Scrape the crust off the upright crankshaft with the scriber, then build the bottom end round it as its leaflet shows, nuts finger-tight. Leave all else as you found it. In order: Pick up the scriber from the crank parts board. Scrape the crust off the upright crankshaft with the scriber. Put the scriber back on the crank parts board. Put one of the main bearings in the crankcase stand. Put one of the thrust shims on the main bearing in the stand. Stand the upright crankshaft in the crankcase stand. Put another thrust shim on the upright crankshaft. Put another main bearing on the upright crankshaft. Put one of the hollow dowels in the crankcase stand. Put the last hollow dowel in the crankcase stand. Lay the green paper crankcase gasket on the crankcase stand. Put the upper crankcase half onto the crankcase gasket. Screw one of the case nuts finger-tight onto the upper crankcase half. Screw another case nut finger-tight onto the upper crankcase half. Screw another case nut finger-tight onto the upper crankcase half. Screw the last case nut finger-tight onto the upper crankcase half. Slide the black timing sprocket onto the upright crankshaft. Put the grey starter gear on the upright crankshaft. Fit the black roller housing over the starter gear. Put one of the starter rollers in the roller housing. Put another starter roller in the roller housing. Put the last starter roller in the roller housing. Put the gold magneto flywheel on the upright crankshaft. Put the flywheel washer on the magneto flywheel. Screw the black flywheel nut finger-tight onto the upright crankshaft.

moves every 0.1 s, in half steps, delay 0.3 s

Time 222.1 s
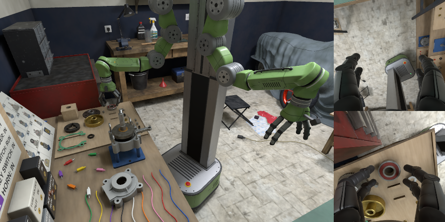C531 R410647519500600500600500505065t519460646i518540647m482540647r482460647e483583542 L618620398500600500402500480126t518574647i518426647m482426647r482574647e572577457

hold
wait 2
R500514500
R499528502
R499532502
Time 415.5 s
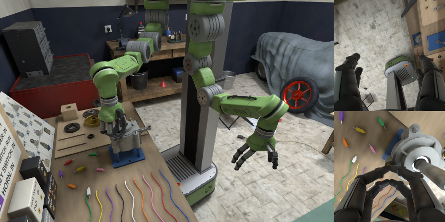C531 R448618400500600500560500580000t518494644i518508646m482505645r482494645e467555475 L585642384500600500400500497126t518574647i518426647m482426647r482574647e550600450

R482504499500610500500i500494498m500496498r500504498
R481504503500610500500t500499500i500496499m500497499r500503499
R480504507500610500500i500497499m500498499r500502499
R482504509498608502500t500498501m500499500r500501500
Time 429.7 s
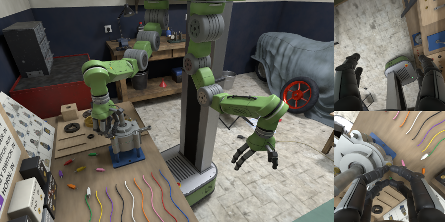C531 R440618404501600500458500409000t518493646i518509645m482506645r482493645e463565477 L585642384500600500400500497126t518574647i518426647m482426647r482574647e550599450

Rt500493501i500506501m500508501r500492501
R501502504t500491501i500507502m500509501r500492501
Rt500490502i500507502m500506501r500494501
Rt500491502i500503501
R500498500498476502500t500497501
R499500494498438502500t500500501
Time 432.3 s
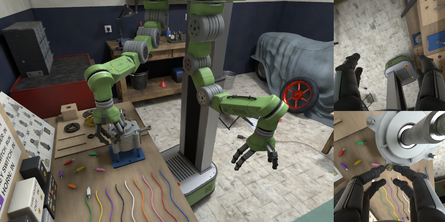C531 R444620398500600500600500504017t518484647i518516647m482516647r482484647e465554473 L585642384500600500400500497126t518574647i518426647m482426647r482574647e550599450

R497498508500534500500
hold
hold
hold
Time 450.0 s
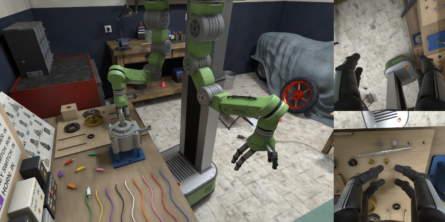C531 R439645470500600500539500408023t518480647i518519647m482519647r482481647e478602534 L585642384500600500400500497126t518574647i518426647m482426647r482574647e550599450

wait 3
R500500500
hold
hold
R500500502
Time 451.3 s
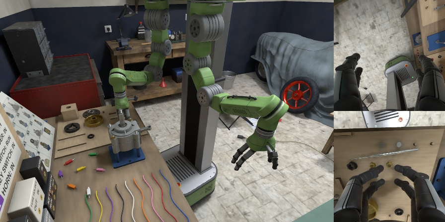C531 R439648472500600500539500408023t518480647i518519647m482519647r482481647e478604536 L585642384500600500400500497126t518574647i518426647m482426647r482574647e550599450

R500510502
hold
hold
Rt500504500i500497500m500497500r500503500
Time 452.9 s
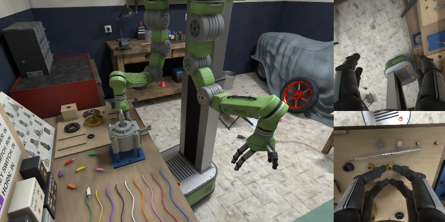C531 R439651472500600500539500408011t518487647i518514647m482507647r482493647e479605536 L585642384500600500400500497126t518574647i518426647m482426647r482574647e550599450

Rt500512495m500486493
Rr500514493
R502496502500498500500
R513478496500480500500
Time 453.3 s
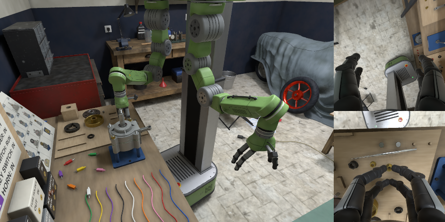C531 R439646472500600500539500408008t518488647i518512647m482506646r482495646e478603536 L585642384500600500400500497126t518574647i518426647m482426647r482574647e550599450

R526460489500460500500
R532448481500444500500
R533446476500434498500
R531450473500430498500
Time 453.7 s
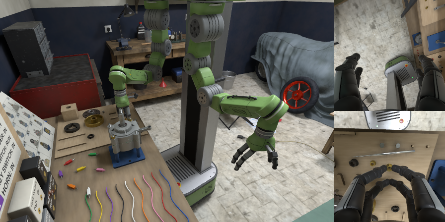C531 R441643471500600500547500412008t518488647i518512647m482506646r482495646e478602535 L585642384500600500400500497126t518574647i518426647m482426647r482574647e550599450

R527452472500430500500
R525458472500432500500
R524460470498430498500
R524464470498430498500
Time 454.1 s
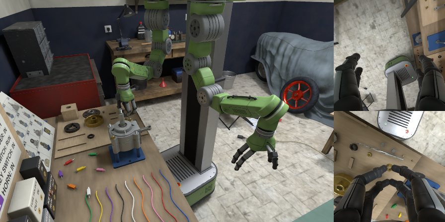C531 R448633465500600500582500443008t518488647i518512647m482506646r482495646e478596532 L585642384500600500400500497126t518574647i518426647m482426647r482574647e550599450

R522464467498432500500
R520468467500432500500
R520468467500430500500
R518470467498430500500
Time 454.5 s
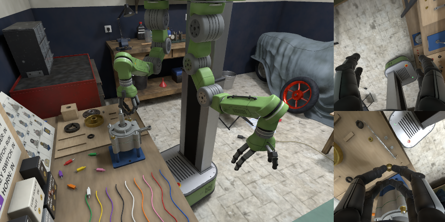C531 R452625458500600500599500490008t518488647i518512647m482506646r482495646e478588527 L585642384500600500400500497126t518574647i518426647m482426647r482574647e550599450

R518472467498432500500
R516474466498432500500e502452476 Le500502500
R517476464498430500500
R517476462498430500500
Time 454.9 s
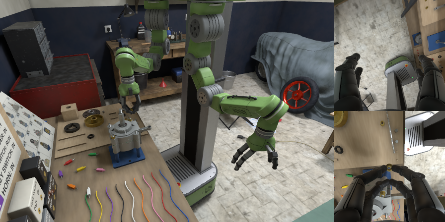C531 R456619451500600500592500539008t518488647i518512647m482506646r482495646e478581522 L585642384500600500400500497126t518574647i518426647m482426647r482574647e550599450

R517478462498432502500
R515478460498432500500
R515482460498432500500
R515482460498432500500
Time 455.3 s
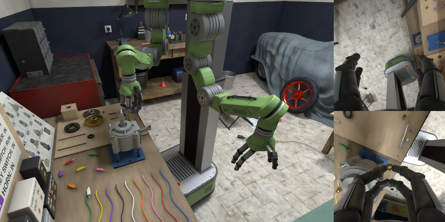C531 R460614443500600500562500579008t518488647i518512647m482506646r482495646e478572516 L585642384500600500400500497126t518574647i518426647m482426647r482574647e550600450

R516484458498430502500
R516486456498430500500
R516488456498432500500
R515490454498432500500
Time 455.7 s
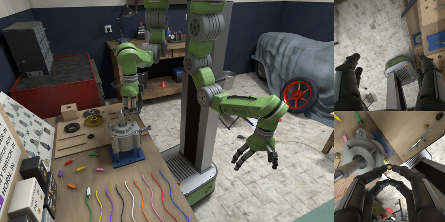C531 R463610434500600500517500599008t518488647i518512647m482506646r482495646e478566508 L585642384500600500400500497126t518574647i518426647m482426647r482574647e550600450

R515496452498432500500
R515504450498432500500e502490454
R515514452498434500500e504498456
R511526463496444499500e504506468
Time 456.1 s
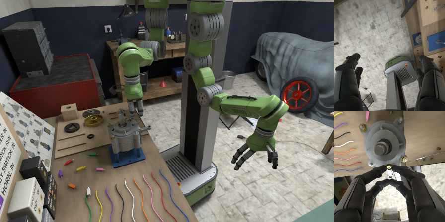C531 R466609424500600501467499594008t518488647i518512647m482506646r482495646e478560500 L585642384500600500400500497126t518574647i518426647m482426647r482574647e550600450

R506530477496460499500e503510482 Le500494498
R503522492498480502500
R502506500498494502500
hold
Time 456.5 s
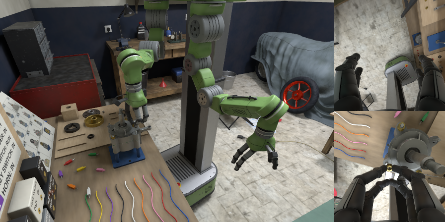C531 R469613414501600501430500571008t518488647i518512647m482506646r482495646e479558491 L585642384500600500400500497126t518574647i518426647m482426647r482574647e550600450

R500498502498500500500
R500500502
R501502504
R503504507
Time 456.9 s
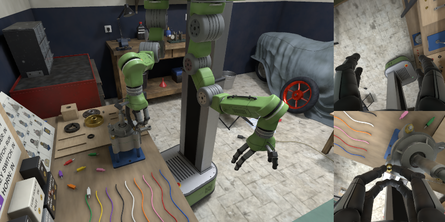C531 R469614413500600500426500567008t518488647i518512647m482506646r482495646e479559490 L585642384500600500400500497126t518574647i518426647m482426647r482574647e550600450

R501508506
R501514504
R502518502
R502518502
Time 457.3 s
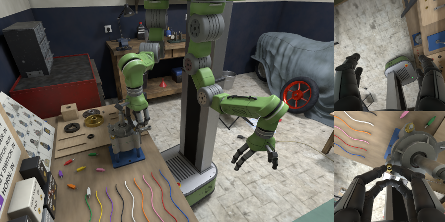C531 R470615414500600500426500567008t518488647i518512647m482506646r482495646e479560490 L585642384500600500400500497126t518574647i518426647m482426647r482574647e550600450

R500510502
Rt500511495
Rm500487494
hold
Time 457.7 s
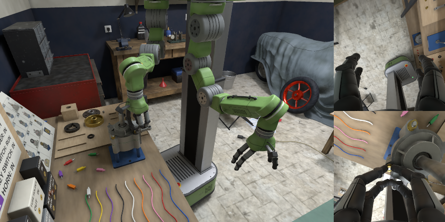C531 R470619414500600500426500567002t518491646i518510646m482504645r482496645e479562490 L585642384500600500400500497126t518574647i518426647m482426647r482574647e550600450

hold
Rr500513493
R501500504500502500500t500505498i500493497m500494497r500506497
R502500502500504500500t500499500i500501500m500501500r500498500
R502500500500528500500t500500501i500500501m500501500
R505500495500568500500t500501500i500499500m500502500r500497501
R508502489500598500500m500502500
R508500487500608500500
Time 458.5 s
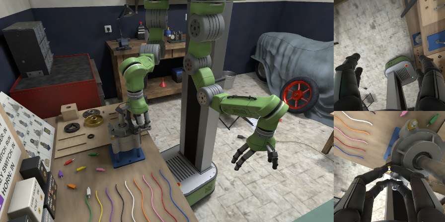C531 R470619413500600499427500568003t518491646i518510646m482505646r482495645e479562490 L585642384500600500400500497126t518574647i518426647m482426647r482574647e550600450

R504500487500608498500
R501500486500608498500t500503499
R498500487500608500500
R494500487500608500500t500504499i500497500
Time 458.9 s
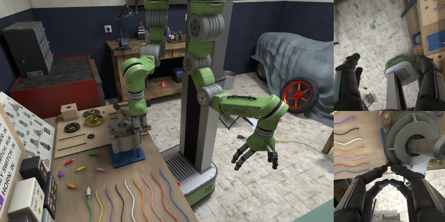C531 R471619411500600500479500598005t518489647i518510646m482507646r482492646e480564488 L585642384500600500400500497126t518574647i518426647m482426647r482574647e550600450

R492500488500608500500
R489500492498608500500t500505498i500496499
R489502494498608500500
R487502496500608500500t500506497i500495499
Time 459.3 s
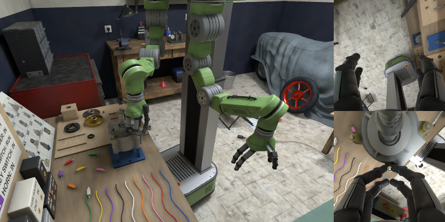C531 R470619408500600500553500585006t518489647i518511646m482508646r482492646e479566484 L585642384500600500400500497126t518574647i518426647m482426647r482574647e550600450

R486502499500608500500i500495499
R484500501500608500500t500506498
R485500505498608500500
R486500510498608502500
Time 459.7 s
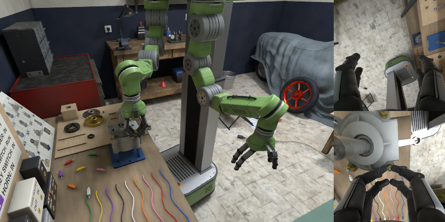C531 R467619406500600500597500523005t518490646i518511647m482508646r482492646e478567482 L585642384500600500400500497126t518574647i518426647m482426647r482574647e550600450

R490500508500584502500t500506497i500496498
R495500505500544500500
Ri500496498
hold
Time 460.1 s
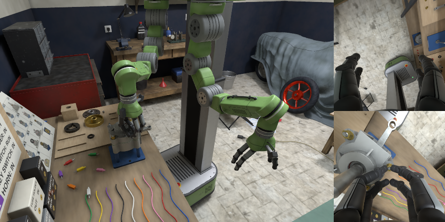C531 R464619406500600500585500448004t518490647i518510647m482508646r482492646e476570482 L585642384500600500400500497126t518574647i518426647m482426647r482574647e550600450

R502498502
Rt501499498i500503499m500506500r500494500
Rt501497498i500504499m500507500r500493500
Rt500496499i500506500m500507501r500493500
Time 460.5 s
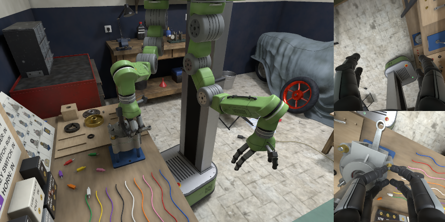C531 R463619407500600500573500432003t518491646i518509646m482508646r482492646e476571482 L585642384500600500400500497126t518574647i518426647m482426647r482574647e550600450

Rt500497501i500503501
R504502501500476500500t499498502r500497501
R511502498500434500500i500501501
R515500497500404500500t500499501
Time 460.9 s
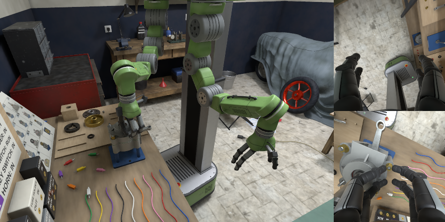C531 R463619407500600500574500432012t519487645i518514645m482514646r482487646e476571482 L585642384500600500400500497126t518574647i518426647m482426647r482574647e550600450

R517500497498392500500
R516500501498390500500
R517500505500390500500e509484506 Le500502498
R517500507500392500500
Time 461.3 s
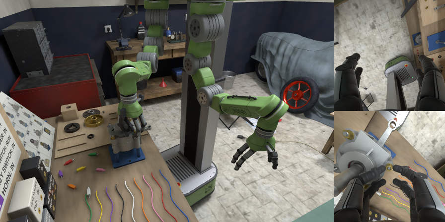C531 R465619406500600500594500466015t518485646i518516646m482515647r482484647e476569481 L585642384500600500400500497126t518574647i518426647m482426647r482574647e550600450

R516500511498392500500
R514500515498390500500
R511496516500390500500
R509496518500390500500
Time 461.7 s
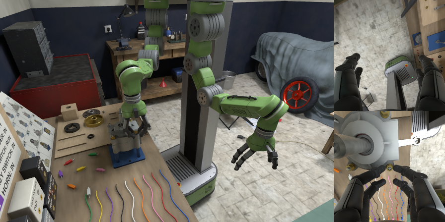C531 R468619406500600500590500543016t519484646i518516647m482516647r482484647e478566482 L585642384500600500400500497126t518574647i518426647m482426647r482574647e550600450

R505498517500392500500
R503500519500392500500
R498498520500392500500
R494498519500390500500
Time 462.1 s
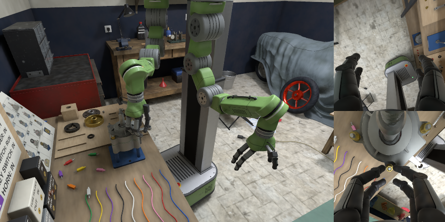C531 R471619409500600500533500594016t519484647i518516647m482516647r482484647e479566485 L585642384500600500400500497126t518574647i518426647m482426647r482574647e550600450

R491498517500390500500
R492498513500414500500
R495500507500458500500
hold
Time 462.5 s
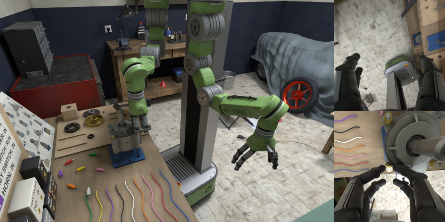C531 R471619412500600500457500590016t519484647i518516646m482516647r482484647e480564489 L585642384500600500400500497126t518574647i518426647m482426647r482574647e550600450

hold
hold
Rt500505500i500496500m500495500r500505500
hold
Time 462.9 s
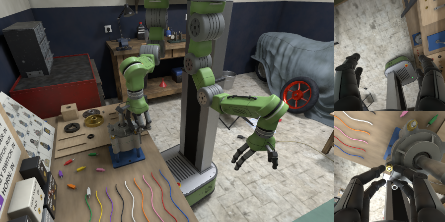C531 R470618414500600500426500567016t519484647i518516646m482516647r482484647e479563490 L585642384500600500400500497126t518574647i518426647m482426647r482574647e550600450

Rt500505500i500496500m500495500r500506500
Rt500505498i500493498m500493497r500508497
Rt500515493i500479490m500479489r500521489
Rt500521489i500471484m500472484r500528484
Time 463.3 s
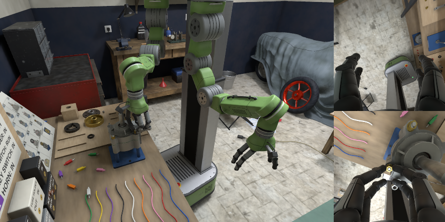C531 R470618413499600500426500568010t519487647i518513647m482512647r482487647e479563490 L585642384500600500400500497126t518574647i518426647m482426647r482574647e550600450

Rt500516492i500476487m500480489r500519489
R502498502498504500500t500513493i500479489m500485492r500515492
R504498501498528500500t500512495i500481491m500487494r500513494e500494498 Le500502498
R507498495500568500500t500511495i500483492m500488494r500512494
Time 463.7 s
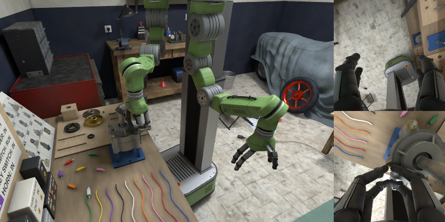C531 R470619413500600500426500568003t519492645i518510646m482504643r482496643e479563490 L585642384500600500400500497126t518574647i518426647m482426647r482574647e550600450

R508498489500598498500t500511496i500484493m500489495r500511495
R506498487500608500500t500510496i500486494m500490496r500510496
R504498487500608500500t500509496i500487494m500491496r500509496
R501500486500608500500t500508497i500488495m500492497r500507497
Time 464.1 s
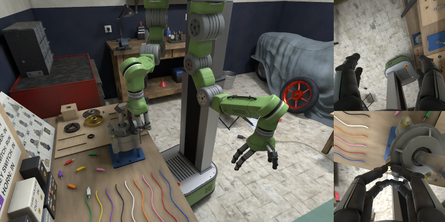C531 R470619413500600500443500582004t519490646i518510646m482505644r482495644e479563489 L585642384500600500400500497126t518574647i518426647m482426647r482574647e550600450

R498500487498606500500t500507497i500489495m500494497r500506497
R494498487498608500500t500506497i500489496m500495498r500505498
R492498488500608500500i500489496r500504498
R489500492500608500500m500495498
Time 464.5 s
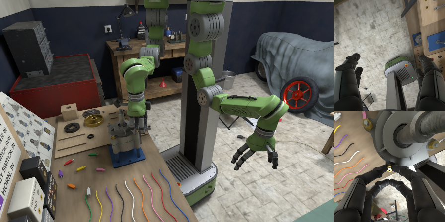C531 R471619409500600500518500598007t519490647i518513647m482506645r482494645e479565486 L585642384500600500400500497126t518574647i518426647m482426647r482574647e550600450

R487500494500608500500t500508497i500487495m500494497r500506497
R487498496500608500500t500509496i500486494m500492496r500508496
R484498499500608500500i500485494r500509496
R484498501500608500500m500492496
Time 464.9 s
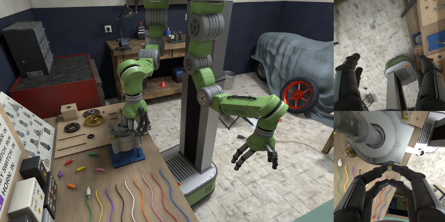C531 R469619407500600500582500558009t519489647i518513647m482506645r482493645e478566483 L585642384500600500400500497126t518574647i518426647m482426647r482574647e550600450

R483498505500608502500t500509496m500492496
R484498509500608502500
R488498508498584500500i500486494r500509496
R495498505498542500500t499511496i500485494m500490496
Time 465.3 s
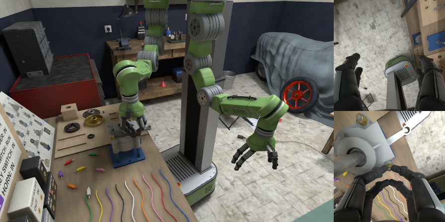C531 R466619406501600500599500484006t519490646i518512646m482505644r482495644e477568481 L585642384500600500400500497126t518574647i518426647m482426647r482574647e550600450

R499498504500512500500i500486494m500491496r500509496
Ri500487494
Ri500488494m500492496r500508496
Rt500505498i500493498m500496498r500504498
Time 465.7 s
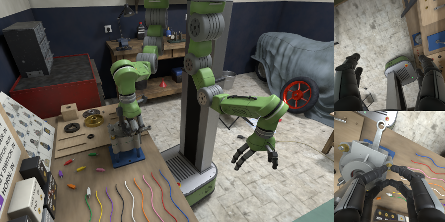C531 R463619407500600500574499433006t519489646i518511646m482505644r482495644e476571482 L585642384500600500400500497126t518574647i518426647m482426647r482574647e550600450

R500500502t500499500i500500501m500501500r500500501
Rt500498500i500501500r500499500
Rt500498500i500502500m500501500r500499500
Rt500497500i500503500m500505501r500495500
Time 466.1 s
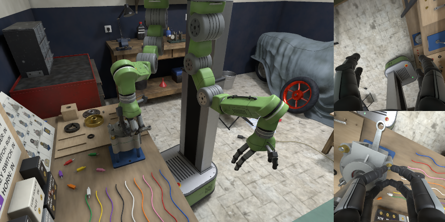C531 R463619407500600500574500432006t518489647i518511646m482505644r482494645e476570482 L585642384500600500400500497126t518574647i518426647m482426647r482574647e550600450

Rt500496500i500503500m500506501r500494500
Rm500506501r500494501
Rm500504501
R504500501500476500500m500503500r500497501
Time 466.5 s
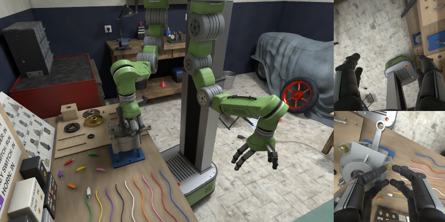C531 R463619407500600500574500433012t518486647i518514647m482509645r482491645e476570482 L585642384500600500400500497126t518574647i518426647m482426647r482574647e550600450

R511500498500436500500m500502500
R515500497498404500500
R516500499498392500500r500499500
R518500501500390500500
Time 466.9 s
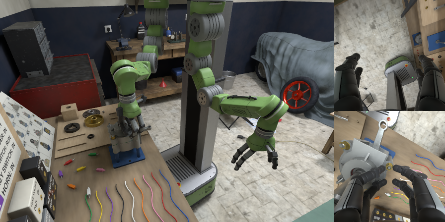C531 R464619406500600500581500442016t518484646i518516647m482514646r482486646e476570482 L585642384500600500400500497126t518574647i518426647m482426647r482574647e550600450

R520500504500390500500m500501500r500499500
R517500507498392500500
R514500511498392500500
R514498515498392500500
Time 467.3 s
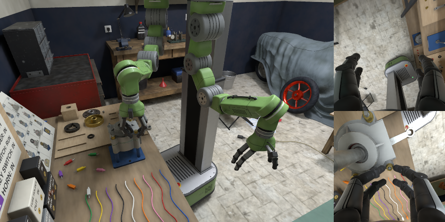C531 R467619406500600500599500515017t518484647i518516647m482515646r482485646e477568481 L585642384500600500400500497126t518574647i518426647m482426647r482574647e550600450

R511496516500392500500t500501500
R509498518500390500500
R507498520500390500500
R503498519500392500500
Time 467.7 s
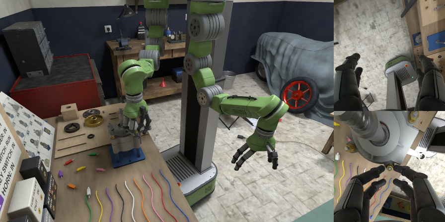C531 R470619408500600500560500580017t518483647i518516647m482516646r482484646e479567484 L585642384500600500400500497126t518574647i518426647m482426647r482574647e550600450

R498498520500392500500
R494498519500392500500
R493500517500392500500
R494500513500414500500
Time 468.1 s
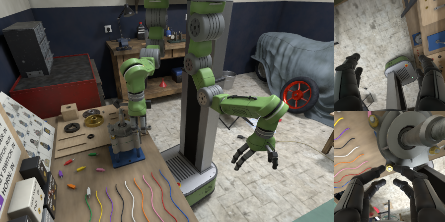C531 R471619411500600500485500599016t518484647i518516647m482516646r482484646e480566487 L585642384500600500400500497126t518574647i518426647m482426647r482574647e550600450

R497500508500456500500
hold
hold
hold
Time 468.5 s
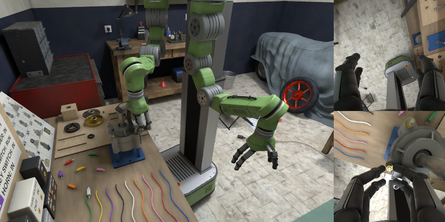C531 R470618414500600500427500569016t518484647i518516646m482516646r482484646e479564490 L585642384500600500400500497126t518574647i518426647m482426647r482574647e550600450

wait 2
Rt500503500i500497500m500498500r500502500
Rt500505500i500495500m500496500r500505500
Rt500505500
Ri500496500m500496500r500505500
